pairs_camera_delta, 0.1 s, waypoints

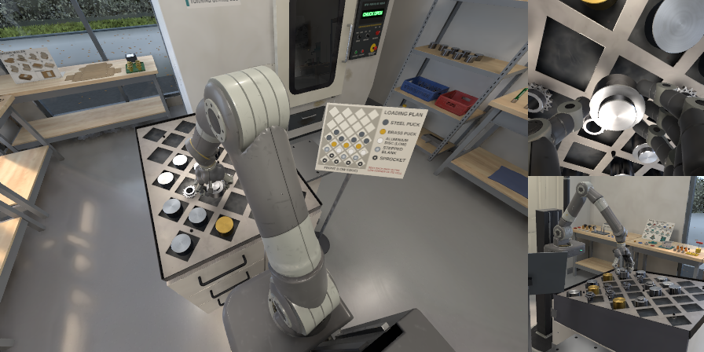R -219 48 873, -7 51 86, -99 6 -11, 68, tips 0 -45 176, 30 35 177, 0 47 178, -30 36 178. Base. Head -27 48. Camera 798, 0 -67 -74

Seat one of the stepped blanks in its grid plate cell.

position x=+44 y=+15 z=-16 rotation rx=-0.5 ry=+0.1 rz=-0.1 grip=-14 thumb thumb_x=+0 thumb_y=+30 thumb_z=-8 index index_x=+0 index_y=-12 index_z=-3 middle middle_x=+0 middle_y=-23 middle_z=-4 ring ring_x=+0 ring_y=-12 ring_z=-2 | base forward=+0 left=+0 turn_left=+0.0 | head pan=+0.7 tilt=-0.4
